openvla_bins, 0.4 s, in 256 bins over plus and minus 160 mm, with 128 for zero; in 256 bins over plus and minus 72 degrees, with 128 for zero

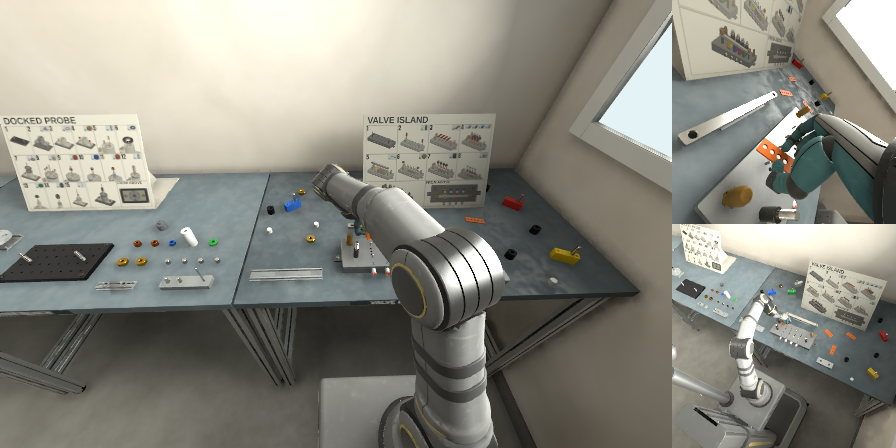R 90 29 662, -1 71 70, 99 -10 12, 8, tips 14 24 91, 15 52 92, 5 38 54. Base. Camera 551, 0 -72 -69

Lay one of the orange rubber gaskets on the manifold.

132 144 128 128 132 132 0 128 128 128 128 128 128 128 128 128 128 128 128
